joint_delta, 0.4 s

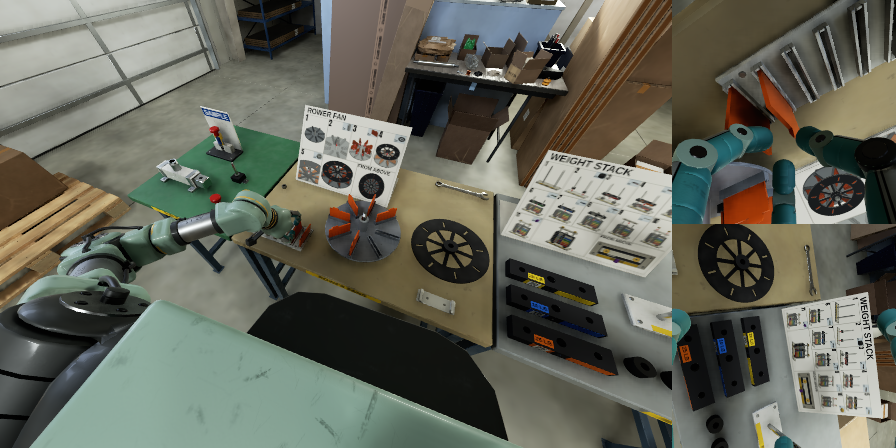R joints 2 79 41 118 -118 111 -151, 403 -449 444, 62 26 -74, 67 -66 33, 142, tips 0 -82 147, 71 41 147, -71 41 147. L joints 23 58 -42 125 61 -88 -15, 459 306 93, 51 -4 -86, 7 100 0, 21, tips 0 19 146, 16 -9 146, -16 -9 147. Torso joints 430. Base. Head 19 52. Camera 94 24 677, 57 20 -79, 33 -94 0

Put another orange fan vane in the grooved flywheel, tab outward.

R500500499500500499500500i500500500m500500500 L498482495463480526472501t500500500i500500500m500500500 B500500500
